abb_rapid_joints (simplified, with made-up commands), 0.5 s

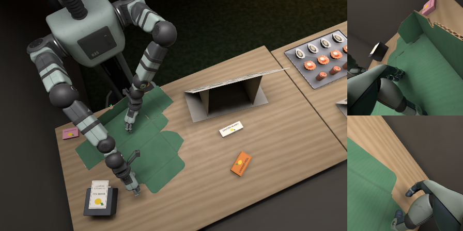R joints 106 -2 7 53 13 -19 4, 701 -188 822, -7 2 -100, 98 -17 -7, 43, tips 14 15 91, 14 64 91, 3 77 98, -8 34 55. L joints 109 6 45 110 13 18 -57, 421 -65 794, 2 -2 -100, -49 87 -3, 81, tips 13 11 103, 18 -89 104, 3 -89 105, -11 -90 102. Torso joints 679. Base. Camera 850 -12 1732, -33 15 -93, 54 84 -6
T_ROB_R: MoveAbsJ [105.5,-1.7,6.5,52.9,12.8,-19.3,3.9], v10, fine, tool0;
T_ROB_R: g_MoveTo 42.8;
T_ROB_R: Set_thumb [13.5,14.8,90.8];
T_ROB_R: Set_index [13.8,63.9,91.3];
T_ROB_R: Set_middle [3.4,76.5,97.9];
T_ROB_R: Set_ring [-8.4,34.0,55.5];
T_ROB_L: MoveAbsJ [109.0,6.4,44.7,109.9,12.6,18.5,-56.7], v10, fine, tool0;
T_ROB_L: g_MoveTo 80.6;
T_ROB_L: Set_thumb [13.0,10.7,103.0];
T_ROB_L: Set_index [17.5,-89.4,104.0];
T_ROB_L: Set_middle [3.2,-89.4,105.3];
T_ROB_L: Set_ring [-10.6,-90.2,102.4];
Set_torso [678.7];
Set_base [0.0,0.0,0.0];

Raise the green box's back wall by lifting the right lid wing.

T_ROB_R: MoveAbsJ [105.1,-1.7,6.5,52.1,12.7,-19.7,3.9], v10, fine, tool0;
T_ROB_R: g_MoveTo 55.0;
T_ROB_R: Set_thumb [13.4,14.1,90.2];
T_ROB_R: Set_index [13.4,63.9,91.3];
T_ROB_R: Set_middle [3.9,101.7,95.7];
T_ROB_R: Set_ring [-8.4,34.0,55.2];
T_ROB_L: MoveAbsJ [107.4,5.7,44.0,108.6,11.9,18.9,-57.6], v20, fine, tool0;
T_ROB_L: Set_index [17.6,-89.0,104.0];
T_ROB_L: Set_middle [3.3,-89.3,105.2];
T_ROB_L: Set_ring [-10.5,-90.2,102.4];
Set_base [-0.1,0.0,0.0];
